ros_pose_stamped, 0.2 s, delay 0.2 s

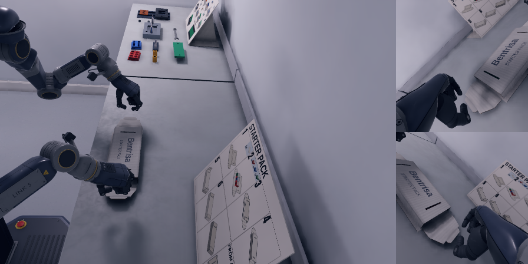R 455 -167 906, 6 7 -100, 93 36 8, 12, tips 17 27 106, 18 64 108, 6 44 74, -10 40 66, -22 39 59. L 453 241 907, 6 -6 -100, -95 31 -7, 11, tips 17 -27 107, 18 -64 108, 7 -43 74, -10 -40 66, -22 -39 60. Base. Camera 571 -805 1634, 12 78 -61, 99 -7 10
right_pose: {position: {x: 0.4553, y: -0.1674, z: 0.9058}, orientation: {x: 0.565, y: 0.824, z: 0.047, w: 0.004}}
right_gripper: {position: 0.0119}
right_thumb: {thumb_x: 0.0169, thumb_y: 0.0267, thumb_z: 0.1063}
right_index: {index_x: 0.0177, index_y: 0.0636, index_z: 0.1076}
right_middle: {middle_x: 0.0064, middle_y: 0.0437, middle_z: 0.0742}
right_ring: {ring_x: -0.0100, ring_y: 0.0401, ring_z: 0.0660}
right_little: {little_x: -0.0216, little_y: 0.0395, little_z: 0.0590}
left_pose: {position: {x: 0.4534, y: 0.2411, z: 0.9071}, orientation: {x: -0.587, y: 0.809, z: -0.042, w: 0.006}}
left_gripper: {position: 0.0112}
left_thumb: {thumb_x: 0.0171, thumb_y: -0.0273, thumb_z: 0.1067}
left_index: {index_x: 0.0176, index_y: -0.0635, index_z: 0.1080}
left_middle: {middle_x: 0.0066, middle_y: -0.0435, middle_z: 0.0745}
left_ring: {ring_x: -0.0095, ring_y: -0.0402, ring_z: 0.0658}
left_little: {little_x: -0.0215, little_y: -0.0393, little_z: 0.0598}
base: {forward: 0.0000, left: 0.0000, turn_left: 0.000}

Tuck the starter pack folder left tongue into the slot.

right_pose: {position: {x: 0.4560, y: -0.1691, z: 0.9079}, orientation: {x: 0.438, y: 0.895, z: 0.087, w: 0.008}}
right_gripper: {position: 0.0033}
right_thumb: {thumb_x: 0.0175, thumb_y: 0.0318, thumb_z: 0.1054}
right_index: {index_x: 0.0184, index_y: 0.0575, index_z: 0.1056}
right_middle: {middle_x: 0.0064, middle_y: 0.0437, middle_z: 0.0732}
right_ring: {ring_x: -0.0101, ring_y: 0.0402, ring_z: 0.0655}
right_little: {little_x: -0.0212, little_y: 0.0395, little_z: 0.0584}
left_pose: {position: {x: 0.4544, y: 0.2430, z: 0.9091}, orientation: {x: -0.474, y: 0.877, z: -0.079, w: 0.009}}
left_gripper: {position: 0.0088}
left_thumb: {thumb_x: 0.0176, thumb_y: -0.0297, thumb_z: 0.1067}
left_index: {index_x: 0.0180, index_y: -0.0609, index_z: 0.1080}
left_middle: {middle_x: 0.0056, middle_y: -0.0435, middle_z: 0.0745}
left_ring: {ring_x: -0.0105, ring_y: -0.0402, ring_z: 0.0658}
left_little: {little_x: -0.0214, little_y: -0.0393, little_z: 0.0599}
